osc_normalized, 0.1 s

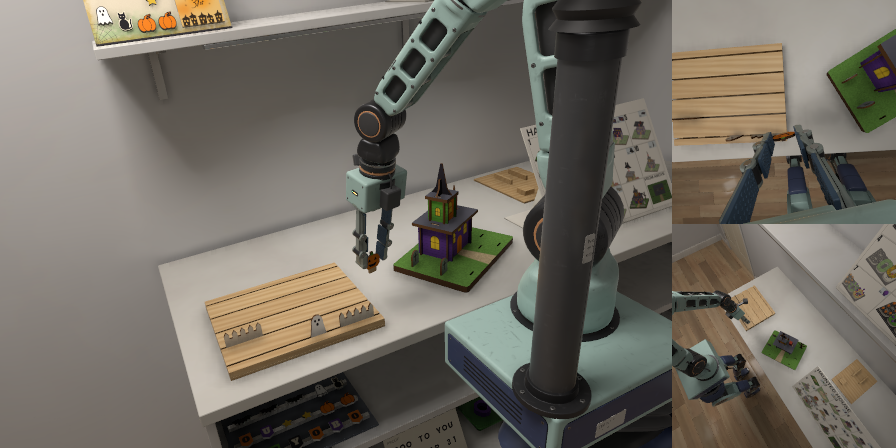R 366 144 154, 17 4 -98, 18 -98 -1, 36. Base. Camera -417 529 650, 83 -34 -44, -42 -90 -10

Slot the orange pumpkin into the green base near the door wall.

[0.013, -0.145, 0.009, -0.002, 0.006, 0.021, 0.62, 0.000, 0.000, 0.000]
